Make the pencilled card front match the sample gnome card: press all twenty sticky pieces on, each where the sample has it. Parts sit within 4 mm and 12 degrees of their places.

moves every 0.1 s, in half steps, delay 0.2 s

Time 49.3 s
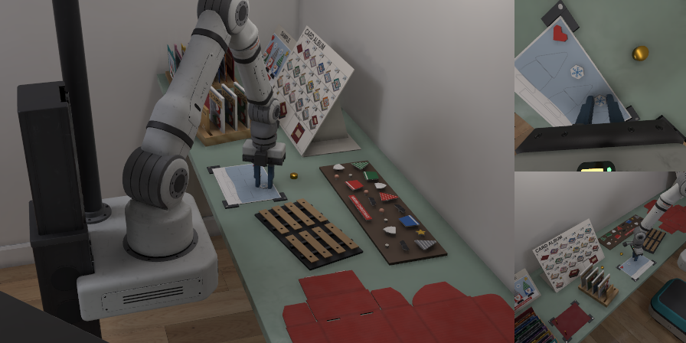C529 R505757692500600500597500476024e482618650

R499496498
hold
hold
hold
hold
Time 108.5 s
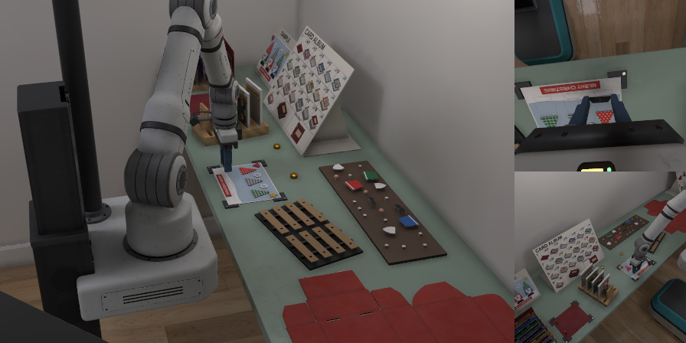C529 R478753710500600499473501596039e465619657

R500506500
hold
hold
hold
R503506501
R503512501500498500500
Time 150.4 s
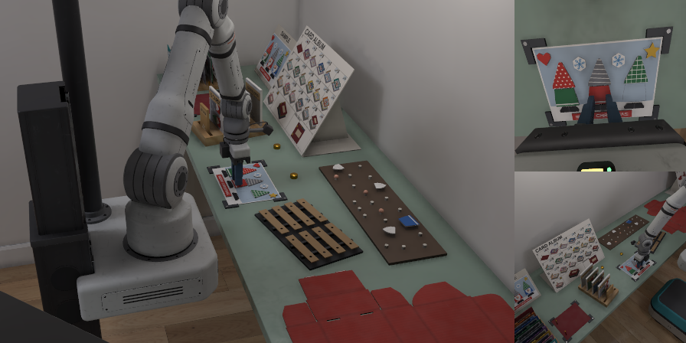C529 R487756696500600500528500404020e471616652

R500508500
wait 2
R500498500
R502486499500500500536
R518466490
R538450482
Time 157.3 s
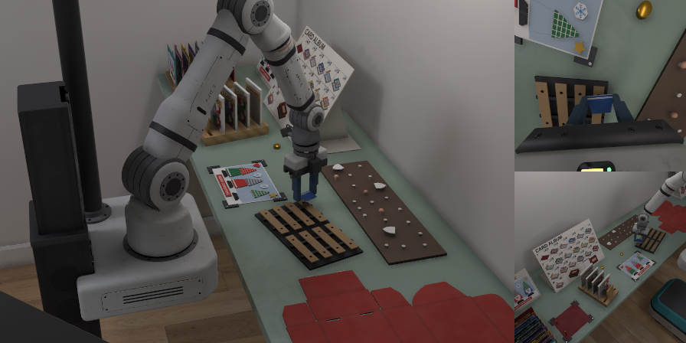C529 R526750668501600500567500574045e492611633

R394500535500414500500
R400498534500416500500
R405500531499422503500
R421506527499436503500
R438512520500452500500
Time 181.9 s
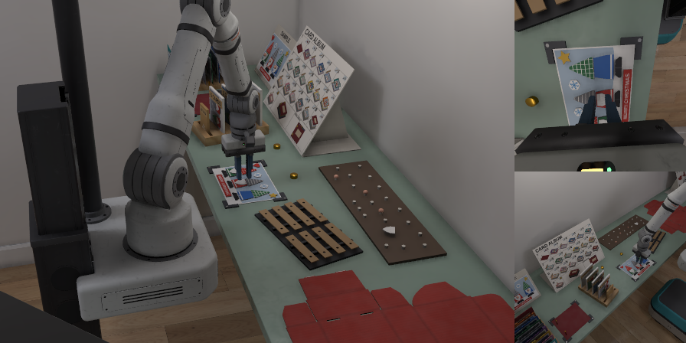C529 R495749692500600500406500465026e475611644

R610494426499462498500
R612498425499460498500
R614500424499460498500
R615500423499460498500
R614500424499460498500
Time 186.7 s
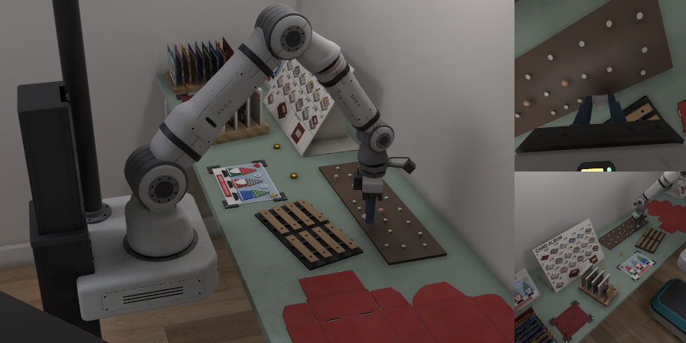C529 R566749642501600500493500400029e511617618

R402500554500486500500
R403500551501486502500
R403500551501488502500
R402500554501488502500
R402500554500486500500
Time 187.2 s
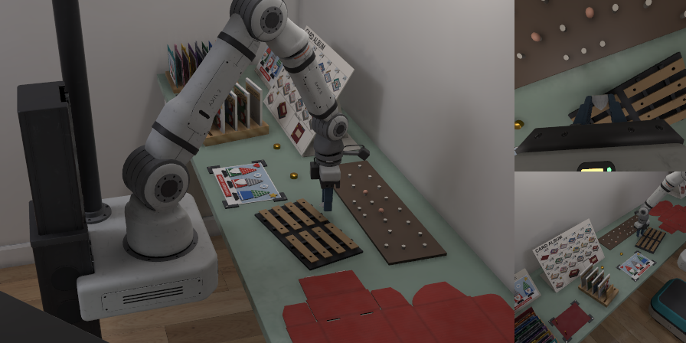C529 R540749656500600500506500400029e498612627

R403500553500486500500
R403500553501486502500
R403500553501486502500
R404500550501486502500
R411500546501488502500
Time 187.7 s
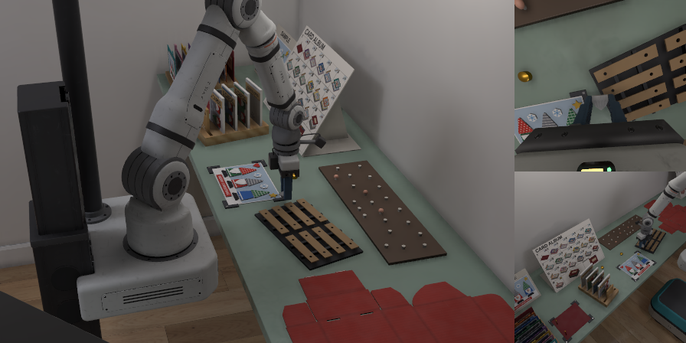C529 R517749668501600500517500401029e487609634

R428504539501490502500
R444508531501492502500
R465514519
R482516510500498500500
R493514504
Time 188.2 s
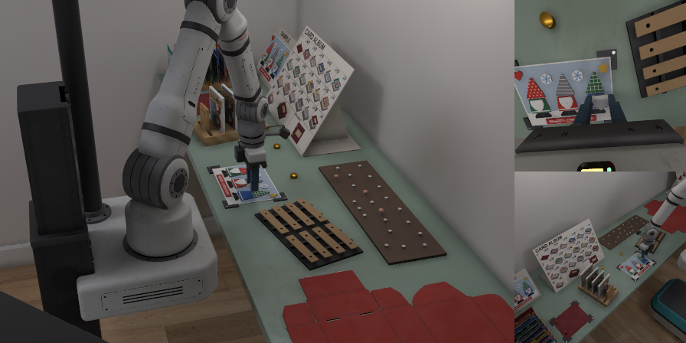C529 R495751680500600500527500404029e475609642

R499508503
R500504500
hold
R500502500
hold
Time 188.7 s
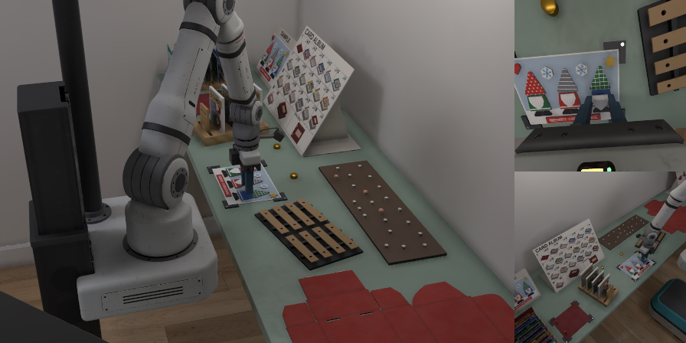C529 R494753681500600500528500404029e475611644

hold
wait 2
R500506500
R499510498
R499512498
R499512498
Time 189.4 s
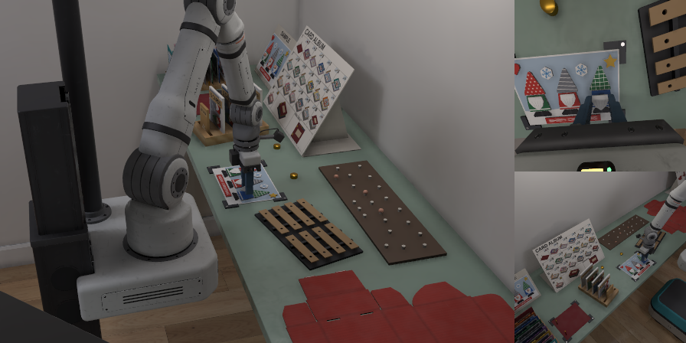C529 R494754681500600500528500404029e476612644

R500508500
R501504502500498500504
hold
hold
hold
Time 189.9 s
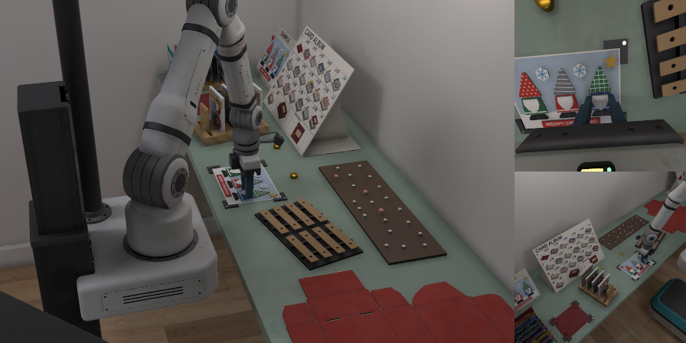C529 R494756681500600500528500404033e477613646

hold
hold
R499494498
R499488498500500500475
R500490500
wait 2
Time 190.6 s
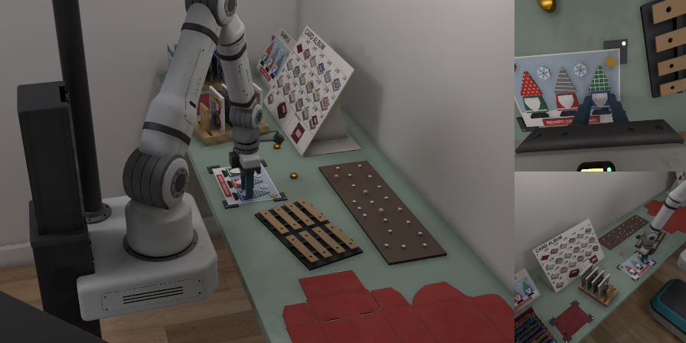C529 R494755680500600500528500404032e476612645

hold
hold
hold
R500506500
R500512500
R500512500
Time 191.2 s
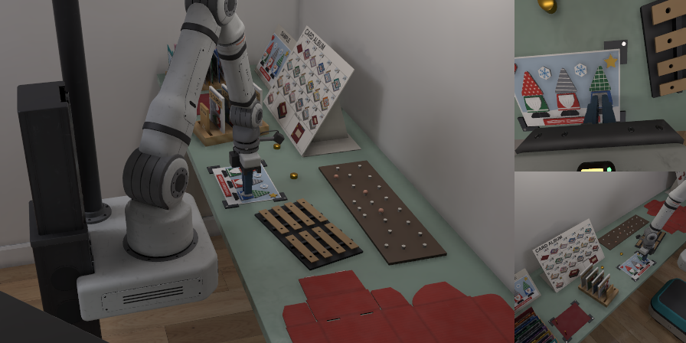C529 R494755681500600500528500404006e476612645

hold
R500508500
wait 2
R500498500
R502484499500500500517
R518466499
R536454499
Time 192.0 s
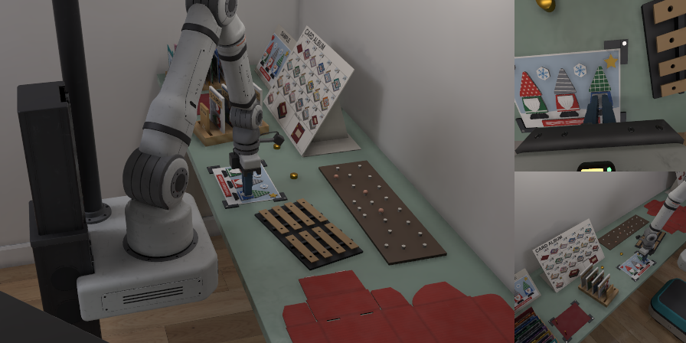C529 R494755681500600500528500404006e476612645

R563460498
R583472498
R601486497500502500500
R610496497
R613500498
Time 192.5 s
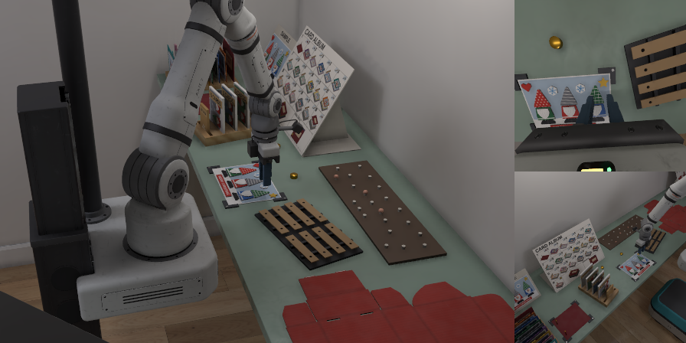C529 R511746680500600500528500404023e482610638

R613500498
R614498497
R613500495
R612500496
R613500498
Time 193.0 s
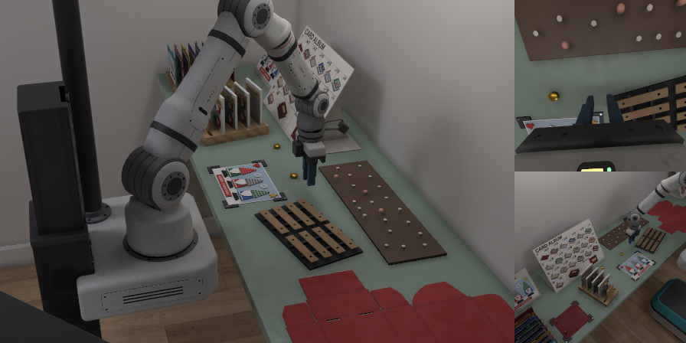C529 R541746679499600500528500404023e498617636

R610498497
R603500496
R583502498
R564504499
R538506499
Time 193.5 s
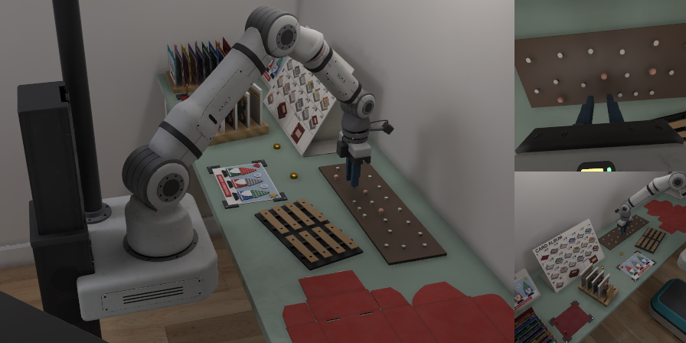C529 R568747679499600500528500404023e511628635

R520508498
R507506501
R503504501
hold
R500502500
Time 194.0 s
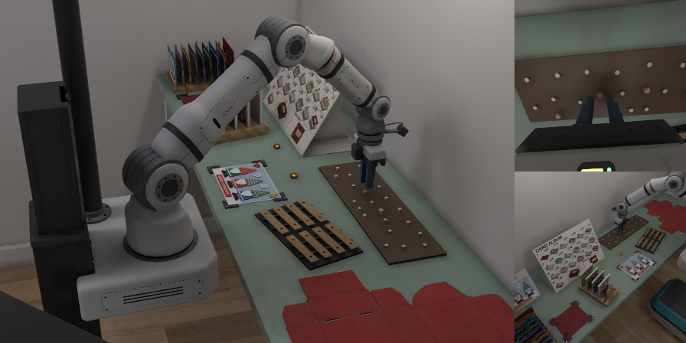C529 R574748679500600500528500404023e515632636

hold
hold
hold
R497510499
R497520499
R498526501
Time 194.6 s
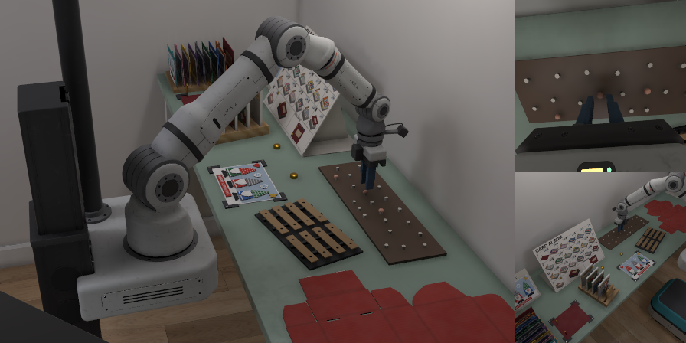C529 R574749679500600500528500404023e515632636

R498524501
R500516500
R500510500
hold
hold
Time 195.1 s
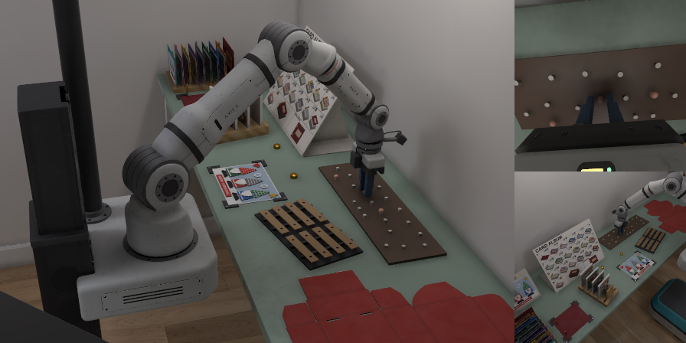C529 R574755679500600500528500404023e516635637

R500498500500500500487
hold
hold
hold
hold
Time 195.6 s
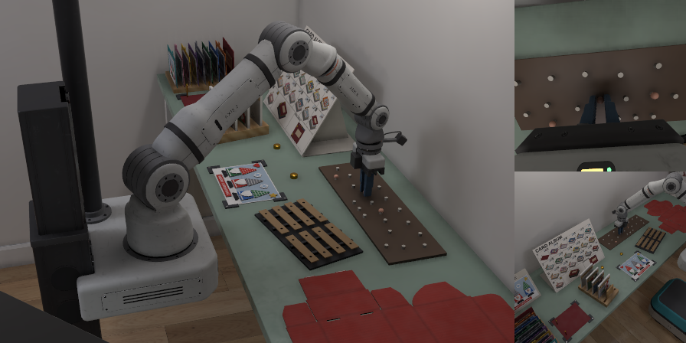C529 R574755679500600500528500404012e516635637

hold
R500486500
R496474500
R482472505
R466482512
R442490523
R422494532
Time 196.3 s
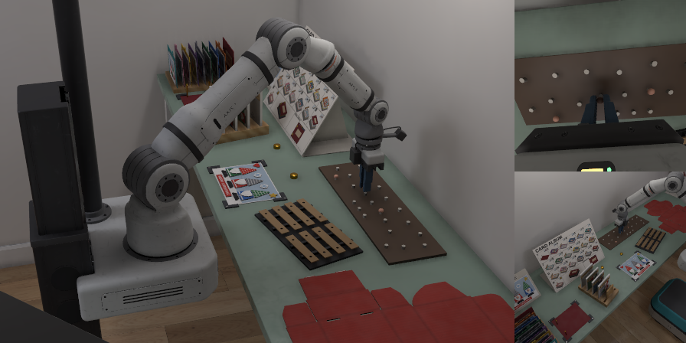C529 R571750680500600500528500404012e513631637

R403496539
R395498541
R392500541
R392500541
R391500542
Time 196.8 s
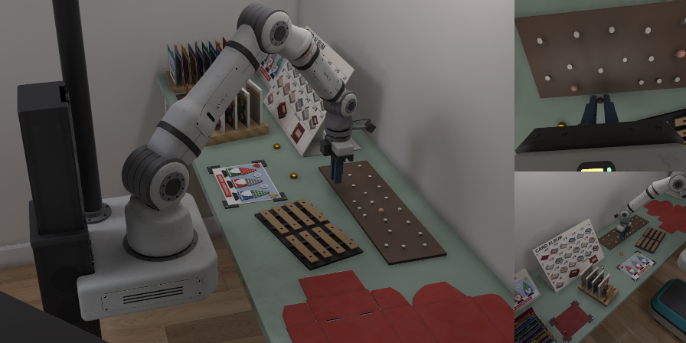C529 R549749689500600500528500404012e500624642

R392498543
R392500543
R392500541
R392500541
R392500541
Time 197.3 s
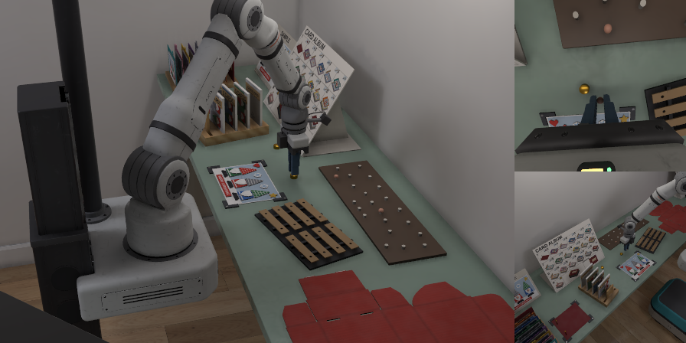C529 R520749700501600500528500404012e485619649

R395500541
R402500538
R419502531
R438508525
R463512516
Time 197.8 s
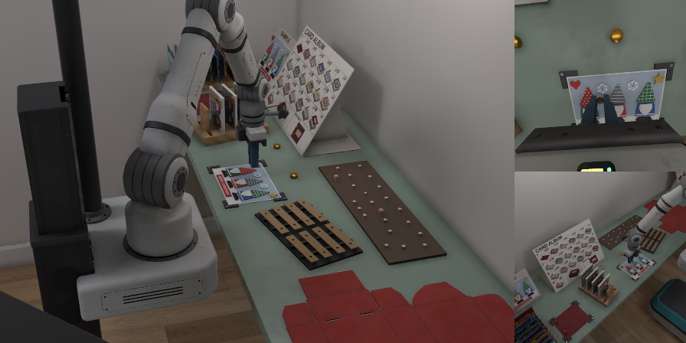C529 R493749710501600500528500404012e471619655

R480514509
R492512502
R498508501
R500504500
hold
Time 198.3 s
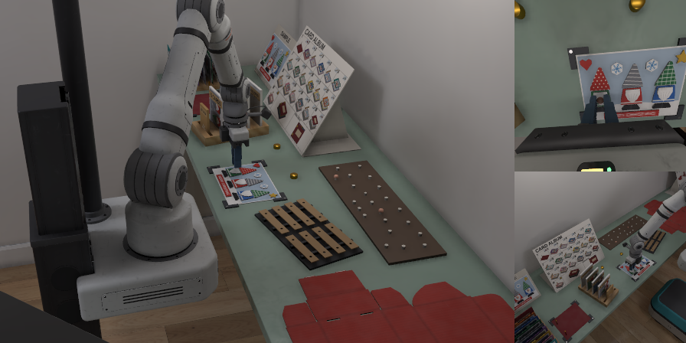C529 R486752713501600500528500404012e469620657

hold
R500500500
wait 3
R500504500
R500510500
R502514499
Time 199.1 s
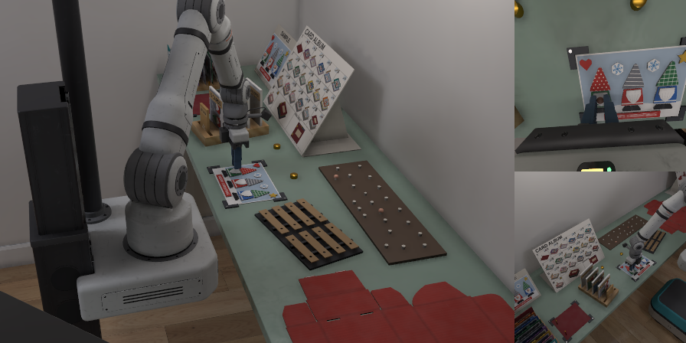C529 R486753713500600500528500404012e469621658

R502512499
R499508498
R500504500500500500504
R500502500
hold
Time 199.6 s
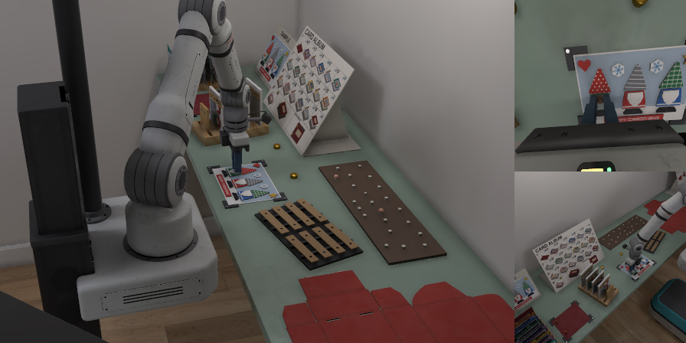C529 R486756713500600500528500404012e470622659

hold
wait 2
R500488500
R500480500500500500484
R499484498
R499494498
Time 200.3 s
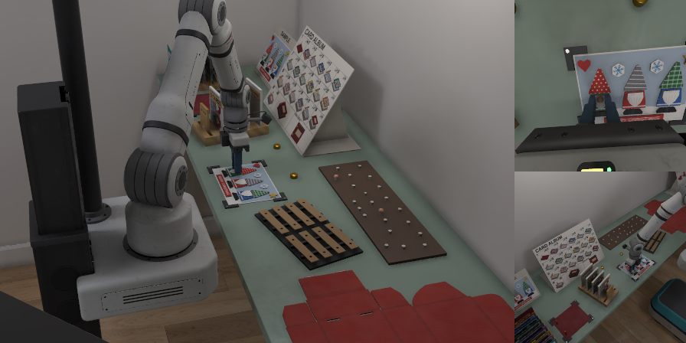C529 R486754713500600500528500404016e469621658

hold
hold
hold
hold
R499502503
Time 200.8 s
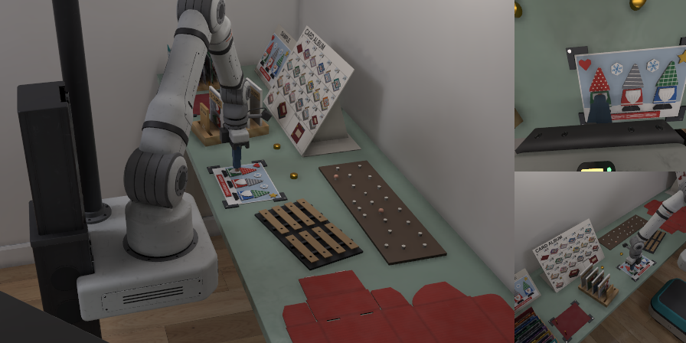C529 R486753712500600500528500404000e469621658

R498506505
R498510505
R499512503
hold
hold
hold
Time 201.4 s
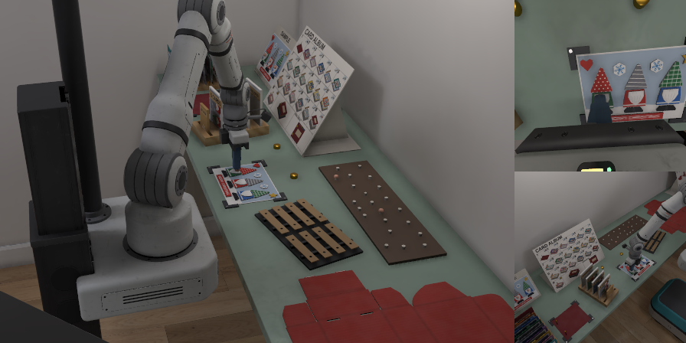C529 R486754713500600500528500404000e469622659

R500496500
R502484499500500500523
R519470497
R543464490
R573470487
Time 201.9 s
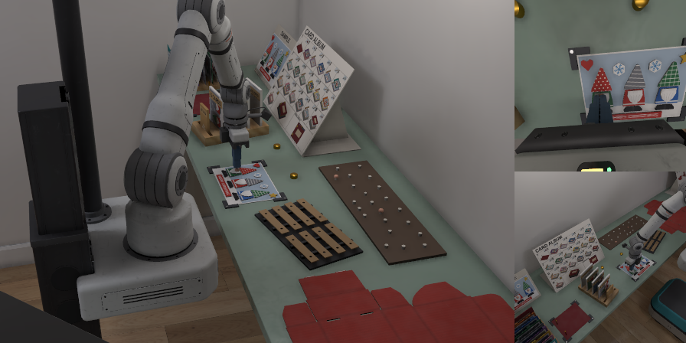C529 R487751713501600500528500404009e469620657

R594480480
R607488478
R611494478
R611498478
R609500479
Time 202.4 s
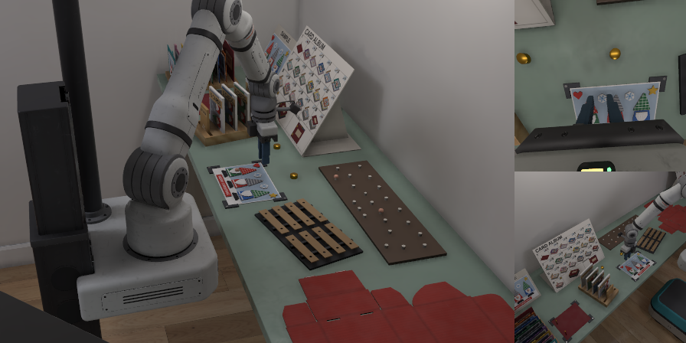C529 R511746709500600500528500404023e481620652

R610500481
R609500479
R609500479
R602500478
R586502483
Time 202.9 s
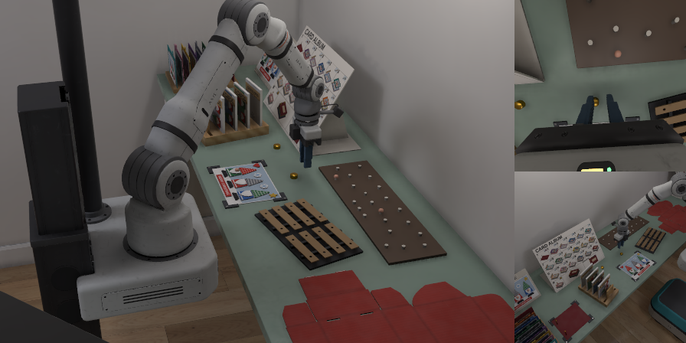C529 R540747703500600500528500404023e497626648

R568504488
R544506492
R525508496
hold
R502504499
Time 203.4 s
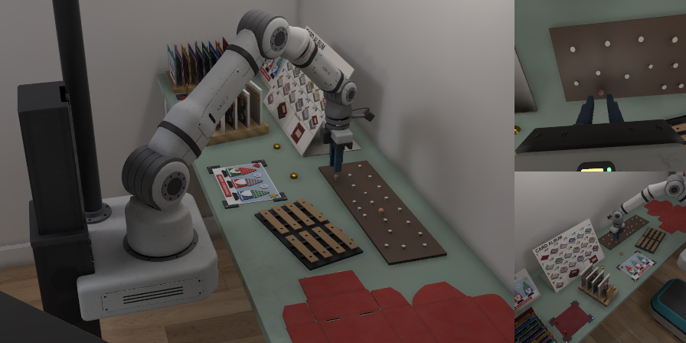C529 R556748700500600500528500404023e505632647

hold
R500502500
hold
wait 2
R498510501
R496522500
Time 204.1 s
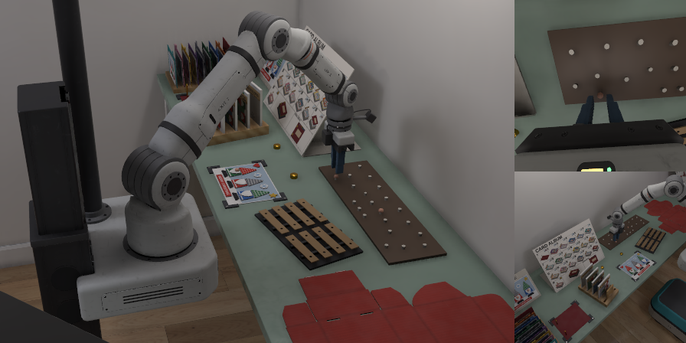C529 R556749700500600500528500404023e505632647

R498528501
R500524500
R500516500
R500508500
R500502500
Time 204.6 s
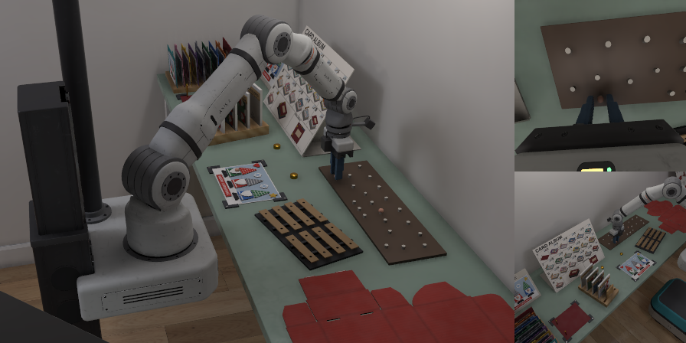C529 R556754700500600500528500404023e506635648

hold
R500500500500500500487
hold
hold
hold
hold
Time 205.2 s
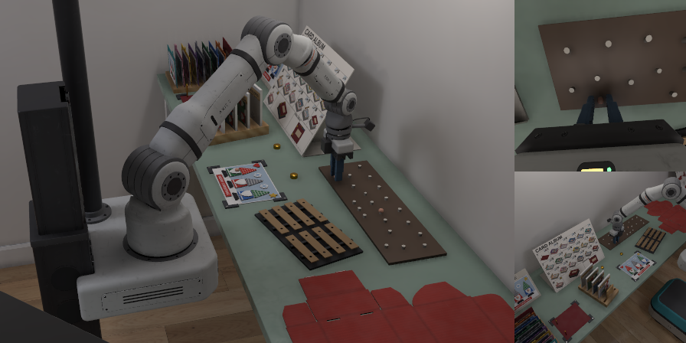C529 R556755700500600500528500404013e507636649

hold
R498486501
R496472500
R483472498
R464482497
R442490498
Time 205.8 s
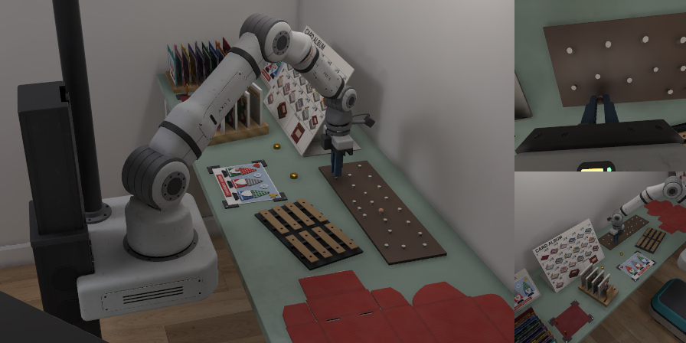C529 R555751700500600500528500404012e505633648

R420492496
R404496495
R395498496
R391500496
R390500494
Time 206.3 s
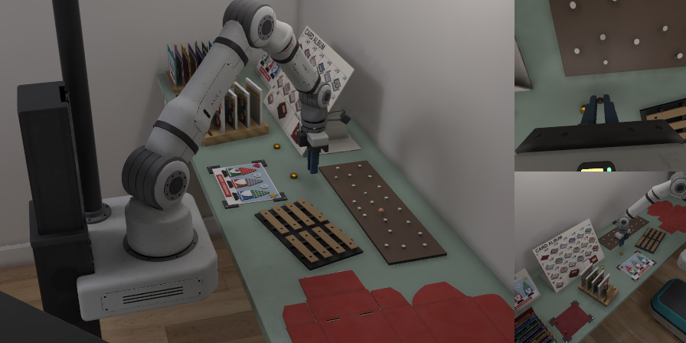C529 R533749699500600500528500404012e494623648

R391500493
R392500495
R395500496
R401502495
R417504495
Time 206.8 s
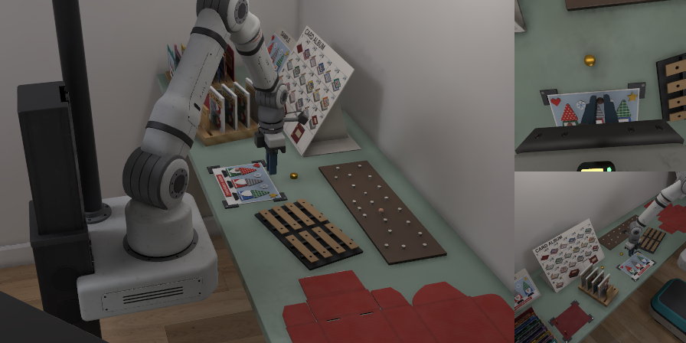C529 R505749698501600500528500404012e479616648

R438508495
R462512498
R479514500
R491512500
R498506501
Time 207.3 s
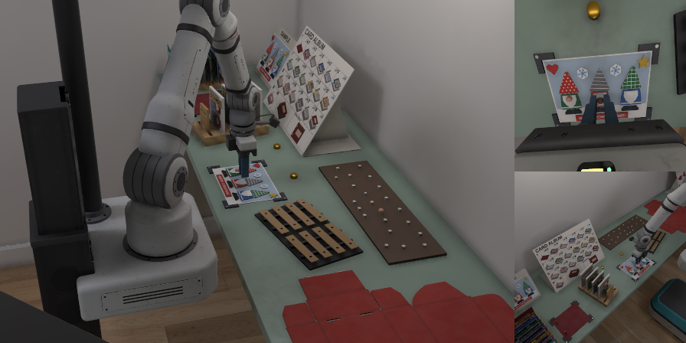C529 R491752697501600500528500404012e472614650

R502504499
hold
hold
hold
hold
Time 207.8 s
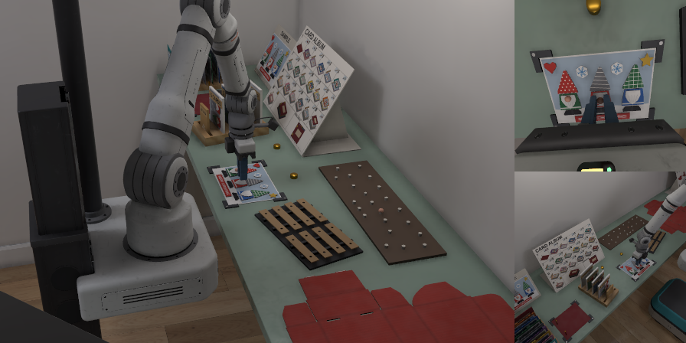C529 R490753697500600500528500404012e472615650

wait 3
R503506501
R503510501
R501514502
R500512500
R500508500
R500504500500500500504
hold
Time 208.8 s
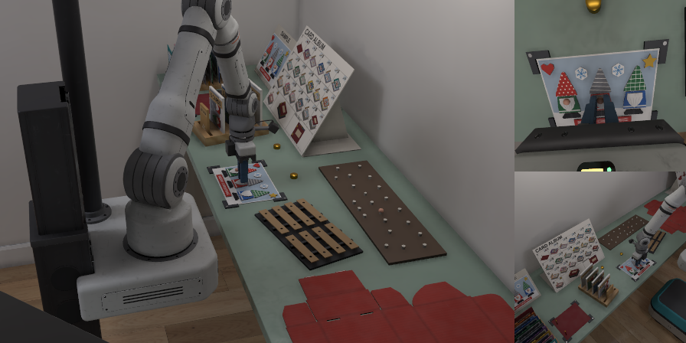C529 R491756697500600500528500404012e473617652

hold
hold
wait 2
R499488498
R499480498500500500484
R500482500
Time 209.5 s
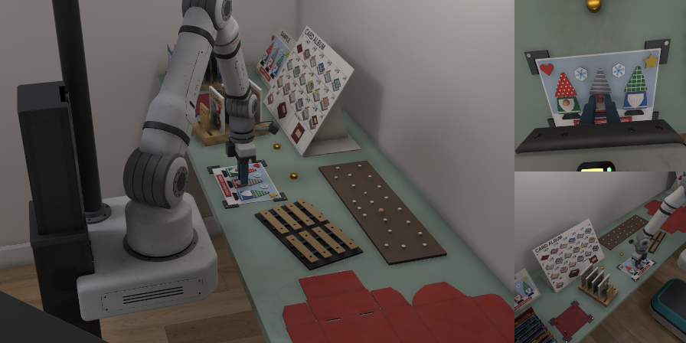C529 R491755697500600500528500404016e473616652

hold
hold
hold
R499502503
R498506505
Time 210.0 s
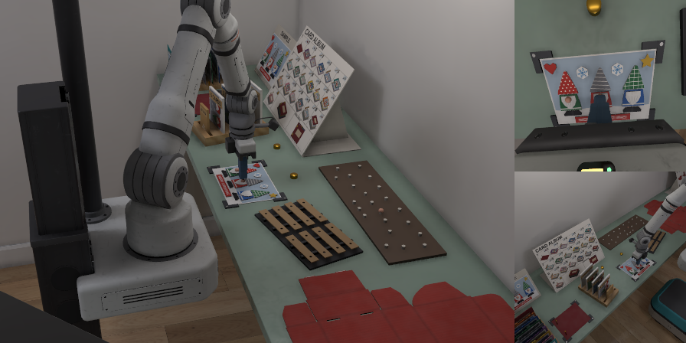C529 R491753697500600500528500404000e472615651

R498510505
R499512503
hold
hold
hold
